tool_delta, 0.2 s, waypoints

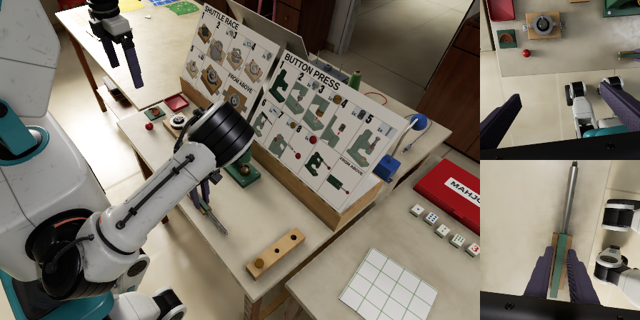R -121 807 532, 0 100 0, -78 0 -62, 23. L -325 490 761, 0 100 0, 67 0 -74, 128. Base. Camera 833, 0 75 66, 100 0 0

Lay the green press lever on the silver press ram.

R500500500500500500478 L500500500 B500500500
